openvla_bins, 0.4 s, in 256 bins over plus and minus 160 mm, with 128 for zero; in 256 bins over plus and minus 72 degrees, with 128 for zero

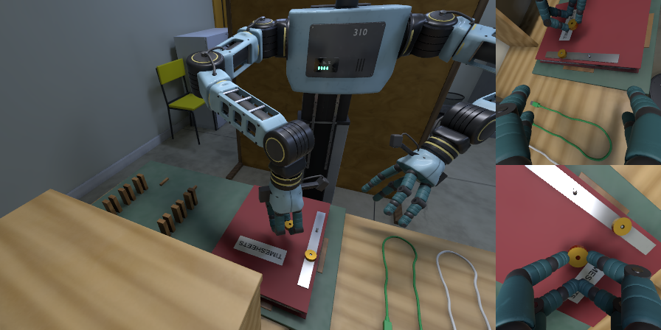R 78 139 543, 3 81 59, 19 57 -80, 17, tips 19 -17 129, 19 16 129, -19 4 125, -19 -5 125. L 299 82 521, -61 75 26, 14 -23 96, 112, tips 18 66 131, 19 -66 131, -19 -67 131, -19 66 131. Base. Camera 519, -5 -82 -57

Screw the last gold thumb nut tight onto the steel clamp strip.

161 124 132 126 116 120 6 128 128 128 128 128 128 128 128 128 128 128 128 128 128 128 128 128 128 255 128 128 128 128 128 128 128 128 128 128 128 128 128 128 128
